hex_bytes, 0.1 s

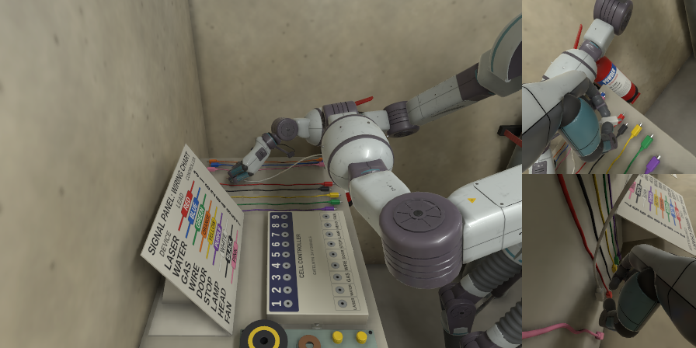R -131 733 1082, -79 57 22, -27 -1 -96, 8, tips 24 38 133, 26 79 135, 8 54 93. L 216 632 963, -16 99 6, -36 0 -93, 1, tips 24 -43 133, 27 -72 136, 8 -56 78. Base. Camera 761, -2 56 83, 100 3 0

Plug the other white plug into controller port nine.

8157FC808800800800EDF800800800800800800800800800800800800800800800FEA800800800800800800800800800800800800
